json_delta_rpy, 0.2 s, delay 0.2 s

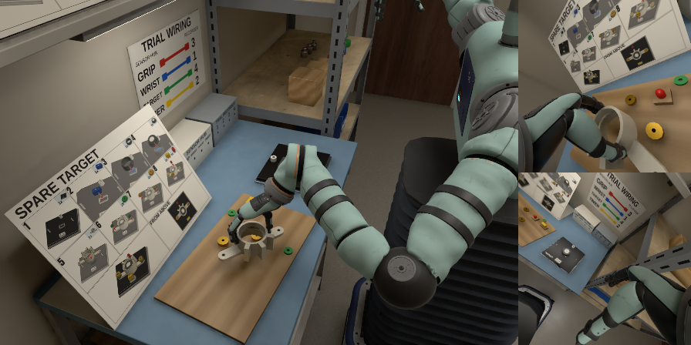R 267 -182 434, -34 7 -94, 92 -19 -34, 81, tips 13 -10 103, 18 89 104, 3 90 105. L 481 327 80, 0 0 -100, -79 -61 0, 63, tips 13 -4 105, 20 -79 105, 5 -79 105. Base. Camera 274 894 712, 26 -75 -61, -95 -32 0

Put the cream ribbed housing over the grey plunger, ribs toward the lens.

{"left": {"position": {"x": -0.6, "y": -18.0, "z": 3.6}, "rotation": {"roll": 0.2, "pitch": 0.0, "yaw": -7.8}, "grip": 0.60}}
